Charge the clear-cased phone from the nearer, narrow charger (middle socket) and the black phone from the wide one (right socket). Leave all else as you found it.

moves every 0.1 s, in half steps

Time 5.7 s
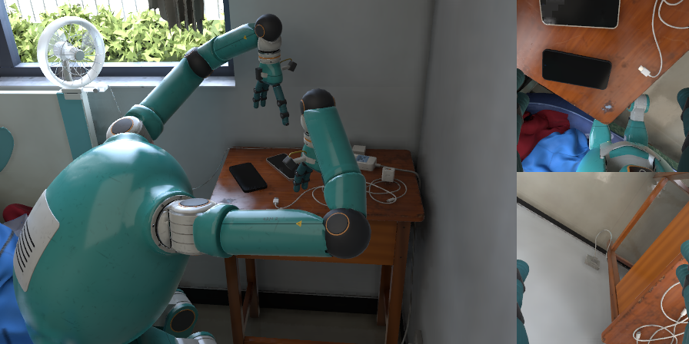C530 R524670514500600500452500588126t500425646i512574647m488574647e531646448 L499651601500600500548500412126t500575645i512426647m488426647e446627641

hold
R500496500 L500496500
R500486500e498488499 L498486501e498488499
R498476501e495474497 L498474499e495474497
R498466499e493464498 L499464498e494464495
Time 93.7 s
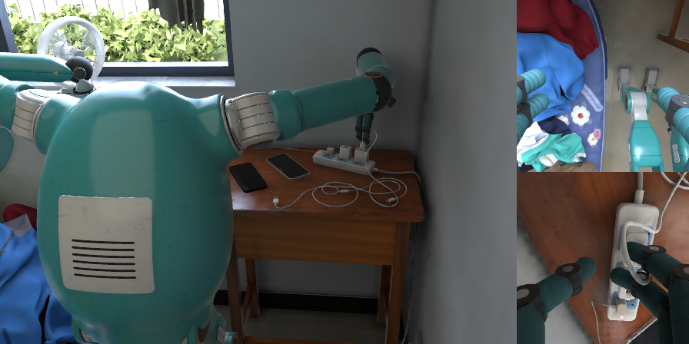C530 R570683622500600500460500408017t500485645i512525650m488514646e558619549 L371672596500600500599500489095t500557646i512444646m488444646e305598565

R499510498i500491497
R499508498i500492498
R502506499i500493498
R504504499
R504502501i500496498
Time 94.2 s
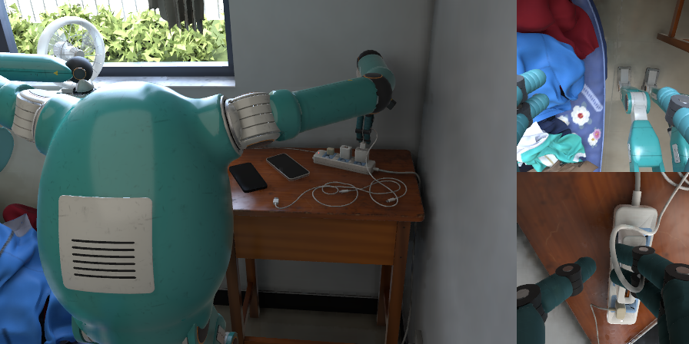C530 R570685622500600500460500409011t500485645i512514647m488514646e559620549 L371672596500600500599500489095t500557646i512444646m488444646e305598565

R504502505i500498499
R500502506i500501500
R497504505
R495504504
R492504500
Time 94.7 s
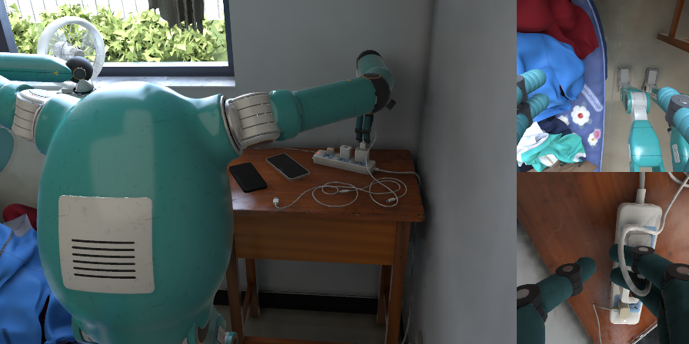C530 R570685623500600500460500409011t500485645i512514646m488514646e558620550 L371672596500600500599500489095t500557646i512444646m488444646e305598565

R493504496
R496504493
R500504492
R504504493
R507504496i500502501
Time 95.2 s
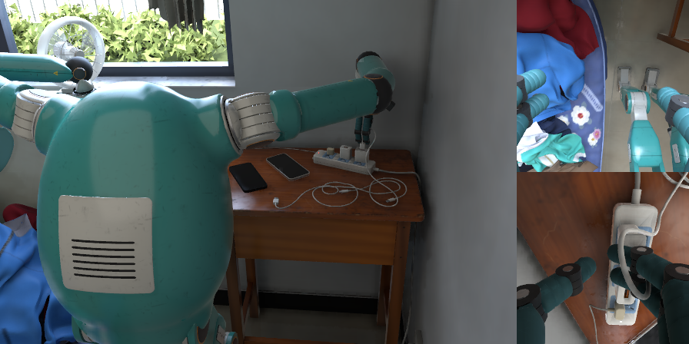C530 R569686622500600500460500408010t500485645i512512646m488514646e559620548 L371672596500600500599500489095t500557646i512444646m488444646e305598565

R508504500i500503501
R507504504i500503501
R506502506
R500500508
R496500507i500499500
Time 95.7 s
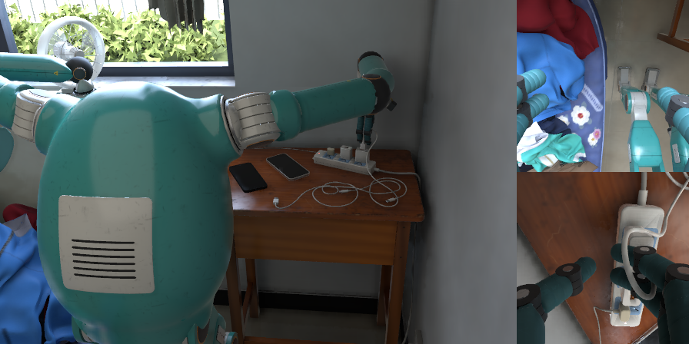C530 R571686623500600500460500409012t500485645i512515647m488514646e558621550 L371672596500600500599500489095t500557646i512444646m488444646e305598565

R493500504i500499500
R492500500
R493500496
R494500494
R499500496i500501500
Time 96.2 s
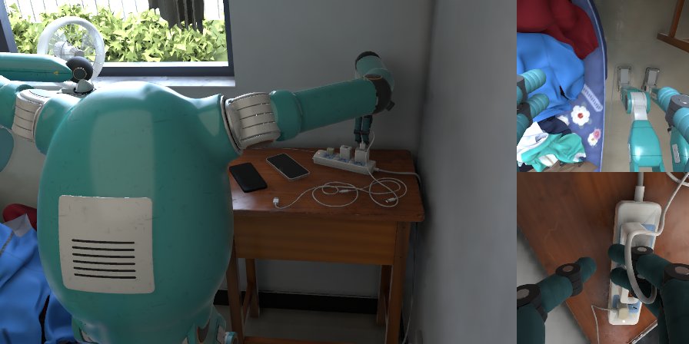C530 R569686623500600500460500408011t500485645i512513647m488514646e558621549 L371672596500600500599500489095t500557646i512444646m488444646e305598565

R506502498
Ri500502500
hold
Ri500503500
Ri500503501
R500498500
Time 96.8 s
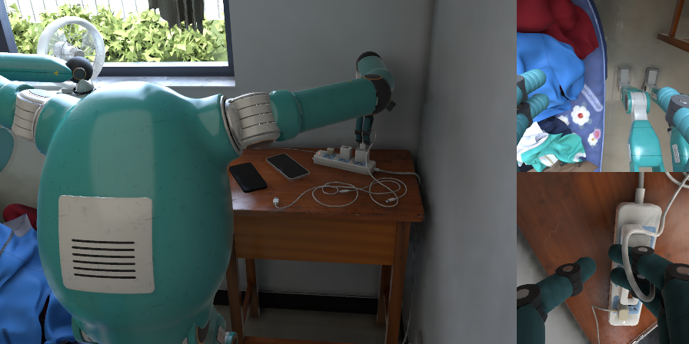C530 R570686622500600500460500409011t500485645i512513646m488514646e558621549 L371672596500600500599500489095t500557646i512444646m488444646e305598565

R500492500i500503501
R500486500
R499484496500502500500
R500486492500504500500i500500501
R498488488500506500500i500499500
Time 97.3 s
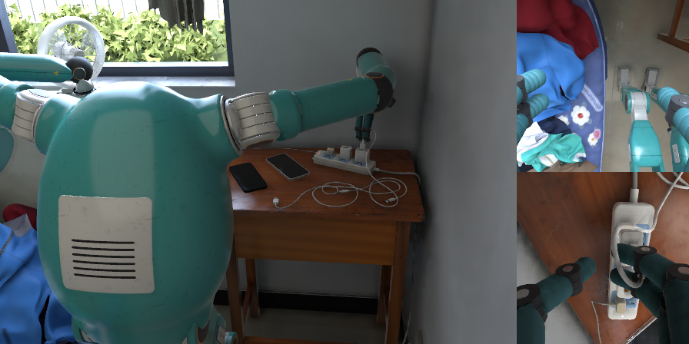C530 R570682621500600500458500409012t500485645i512516647m488514646e559619548 L371672596500600500599500489095t500557646i512444646m488444646e305598565

R497490482500508500500t500497500i500502499m500503500e511484482
R496494478500506500500i500502499
R492496480t500497500i500502500m500503500
R489500478
R489500478
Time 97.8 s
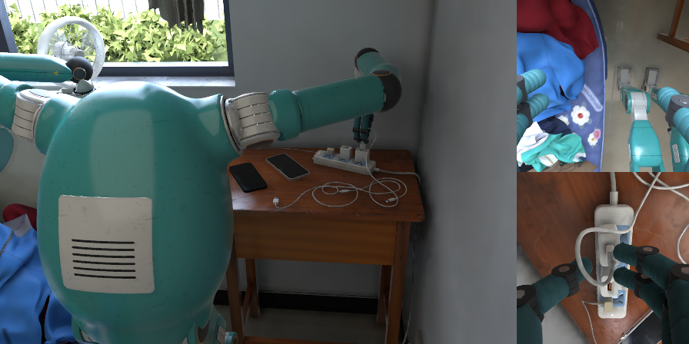C530 R568681616500600500455500411018t500482645i512517647m488517646e562616542 L371672596500600500599500489095t500557646i512444646m488444646e305598565

R494500487
R497500497
hold
R500500500
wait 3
R500502500500498500500t500504500i500495500m500496500
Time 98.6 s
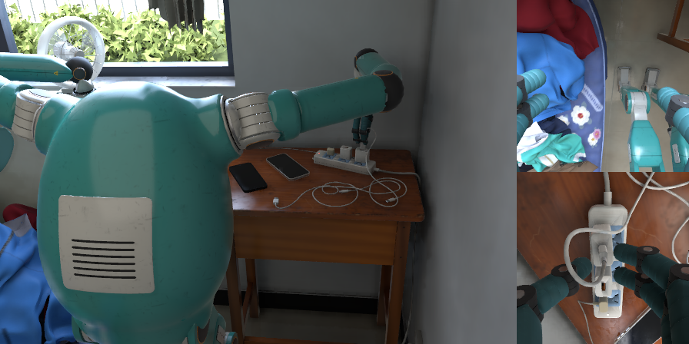C530 R567681614500600500455500411018t500482645i512517647m488517646e563616540 L371672596500600500599500489095t500557646i512444646m488444646e305598565

R501504502500496500500t500505500
R501504502t500505500i500495500m500495500
R500504500t500505500i500494500m500495500
R500506500t500505500i500495500m500495500
R500508500t500505500i500494500m500495500
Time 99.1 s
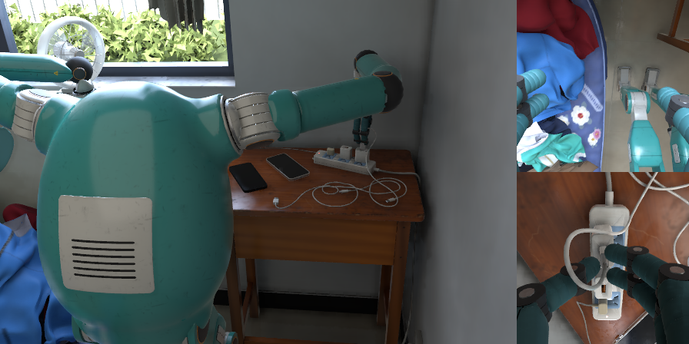C530 R567683615500600500456500410003t500490645i512509647m488510647e563616541 L371672596500600500599500489095t500557646i512444646m488444646e305598565

R500508500t500505500i500494500m500495500
R500508500t500504500m500495500
R500510500t500506498i500495498m500496499
R500514500t500507497i500494497m500495498
R500518500
R498520501
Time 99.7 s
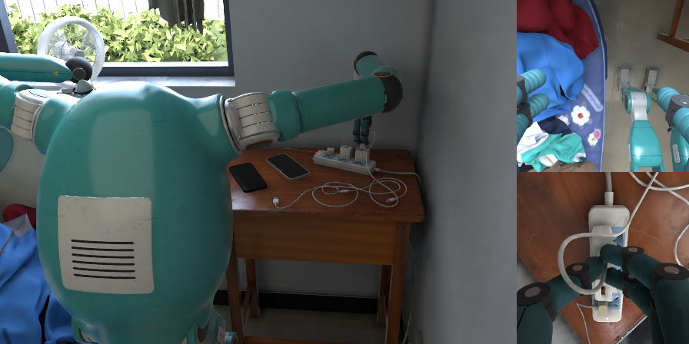C530 R567683615500600500456500410000t500493646i512506647m488507647e563617540 L371672596500600500599500489095t500557646i512444646m488444646e305598565

hold
hold
R502522499
R504524499
R502526501
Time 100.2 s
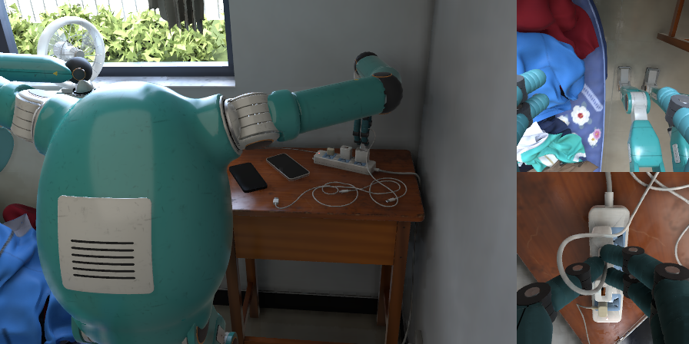C530 R567684615500600500456500410000t500493645i512506646m488507646e563617541 L371672596500600500599500489095t500557646i512444646m488444646e305598565

R501526504
R499526504
R497528503
R496528501
R496528499
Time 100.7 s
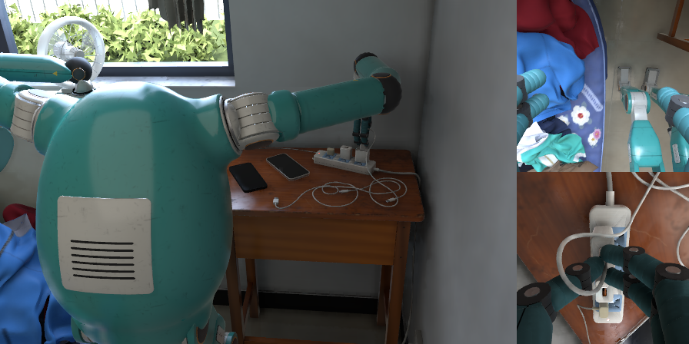C530 R567684615500600500456500410000t500493645i512506646m488507646e563617541 L371672596500600500599500489095t500557646i512444646m488444646e305598565

R495528497
R497528497
R499528498
R501528498
hold
R500528500
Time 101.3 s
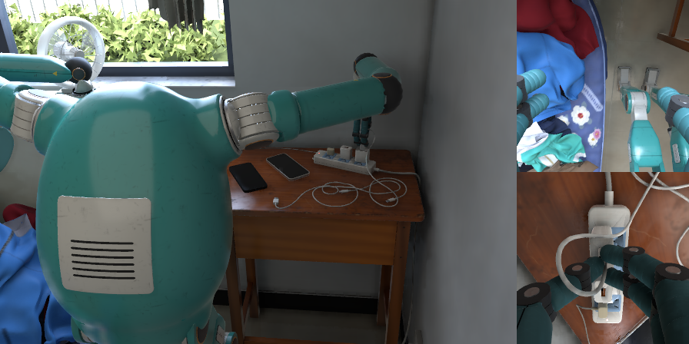C530 R567684615500600501456501410000t500493645i512506646m488507646e563617540 L371672596500600500599500489095t500557646i512444646m488444646e305598565

R501528502
hold
R500528500
hold
R500526500
R500518500
R502508501
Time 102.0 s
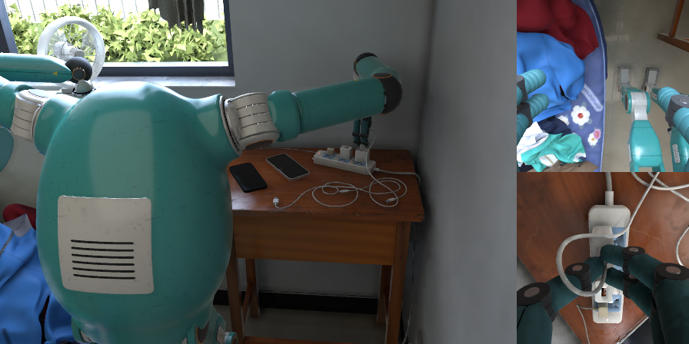C530 R567684615500600500456500410000t500493645i512506646m488507646e563617541 L371672596500600500599500489095t500557646i512444646m488444646e305598565

R502500501t500500499i500499500m500500499
R501496502t500490500i500509500m500509500
R498492501t500484500i500516500m500515500
R496488501t500485501m500515501
R497486503
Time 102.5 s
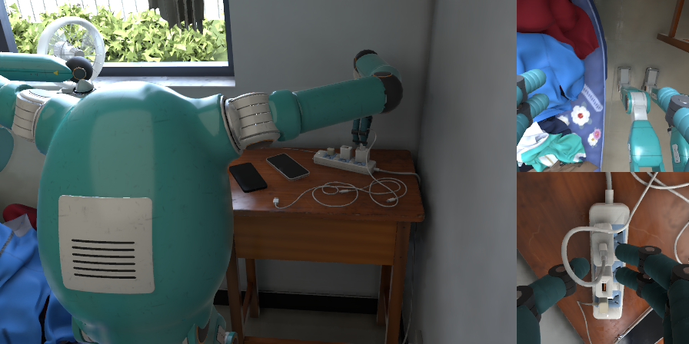C530 R567682615500600500456500410025t500478646i512520647m488520647e563617541 L371672596500600500599500489095t500557646i512444646m488444646e305598565

R495488504t500496500
R497494503i500502500
hold
hold
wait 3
R498502499
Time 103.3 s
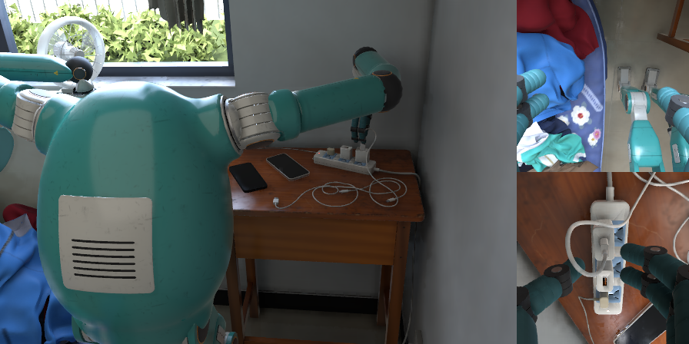C530 R566680616500600500456500410030t500476645i512523647m488523647e563616541 L371672596500600500599500489095t500557646i512444646m488444646e305598565

hold
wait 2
Rt500498501i500503501m500503501
Rt500485504i500515503m500515503
Rt500467505i500530504m500533504
Rt500459501i500543500m500539501
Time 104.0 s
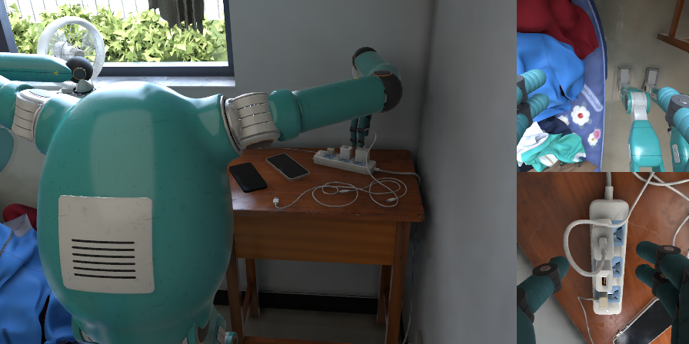C530 R566680616500600500456500410059t500461650i512537650m488537650e563616541 L371672596500600500599500489095t500557646i512444646m488444646e305598565

Rt500466496m500536496
Rt500479495i500523495m500522495
Rt500488496
Rt500494498i500505498
Rt500498499
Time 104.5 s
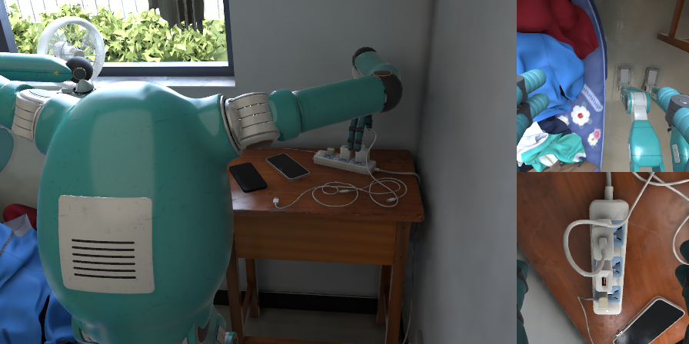C530 R566680616500600500456500410126t500424646i512573647m488573647e563616541 L371672596500600500599500489095t500557646i512444646m488444646e305598565

R478498504500506500500t500509500i500492500m500492500
R438494510500520500500t500513500i500488500m500488500
R415494501500530500500t500512500i500488500m500489500e499492502
R417502475500536500500t500509500i500489500m500489500
R425512452500538500500t500507500i500489500m500489500
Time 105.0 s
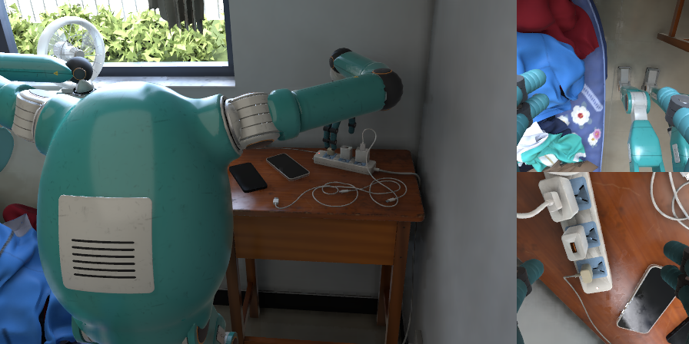C530 R550680614500600500439500421104t500439646i512559647m488560647e563615541 L371672597500600500599500489095t500557646i512444646m488444646e305599565

R430518440501540502500t500506500i500489500m500489500
R430520435501542502500t500506500i500489500m500489500
R430520435498542501500t500506500i500489496m500489496
R428520436498540501500t500507499i500488491m500489491
R430520435499540502500t500508500i500487485m500487486
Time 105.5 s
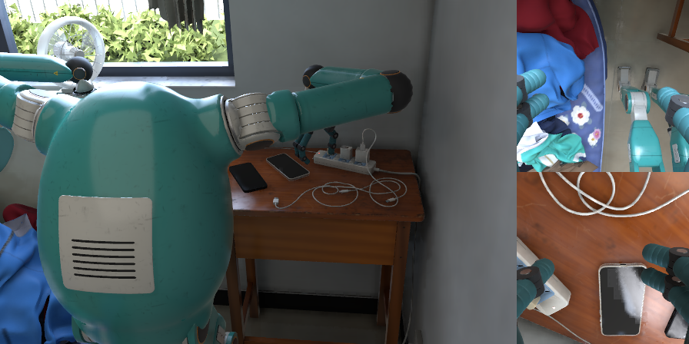C530 R528686595501600500412501453072t500450646i512538641m488539641e566613533 L371672596500600500599500489095t500557646i512444646m488444646e305599565

R430520435499542502500t500509497i500489488m500488488
R430520435498542501500t500509493i500490492m500489492
R431520437500540500500t500509490i500490498m500490497
R429520438501540502500t500513486i500494499m500494499e498512507
R431520437499540502500t500511490i500495500m500495500e494520514
